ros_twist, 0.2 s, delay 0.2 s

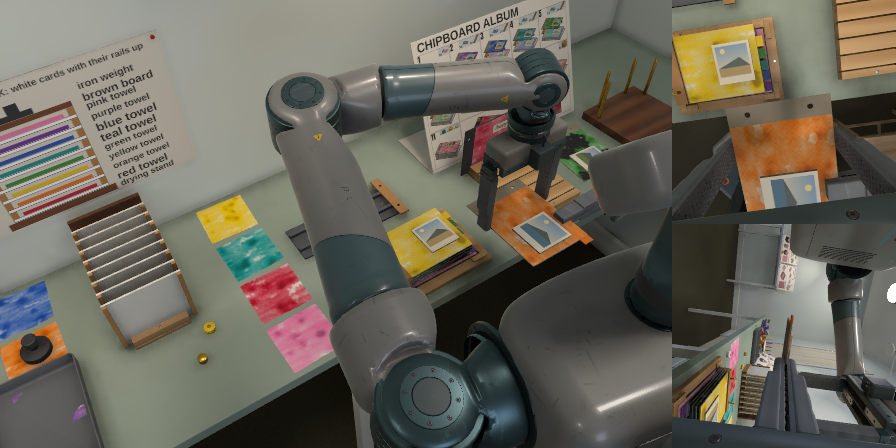R 389 -176 176, -19 98 0, 0 1 100, 1. L 440 -110 183, 0 -1 -100, 20 -98 0, 119. Camera -182 380 966, 66 -18 -73, -33 -94 -7

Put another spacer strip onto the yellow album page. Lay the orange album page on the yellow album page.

right_twist: {linear: {x: -0.001, y: -0.014, z: 0.001}, angular: {x: 0.00, y: 0.00, z: 0.00}}
right_gripper: {position: 0.016}
left_twist: {linear: {x: 0.000, y: 0.000, z: 0.000}, angular: {x: 0.00, y: 0.00, z: 0.00}}
left_gripper: {position: 0.113}
